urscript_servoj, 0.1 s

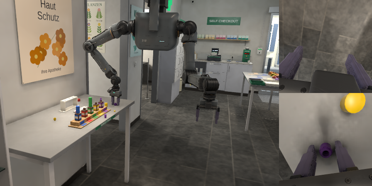R joints 1 69 -106 109 18 -39 -90, -33 -348 895, 0 0 -100, -11 -99 0, 41. L joints 11 4 22 87 -1 -98 -22, 465 420 1026, 0 0 -100, 0 -100 0, 94. Torso joints 697. Base. Camera 1745 386 1473, -93 -27 -24, -29 96 3
servoj([0.0115, 1.2092, -1.8441, 1.9109, 0.3193, -0.6892, -1.5738]) # right
rq_move(143) # right
servoj([0.1838, 0.0730, 0.3857, 1.5179, -0.0168, -1.7155, -0.3756]) # left
rq_move(0) # left
set_torso([0.697])
set_base([0.000, 0.000, 0.0000])

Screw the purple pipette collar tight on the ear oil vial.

rq_move(252) # right
set_base([0.000, 0.000, -0.0002])
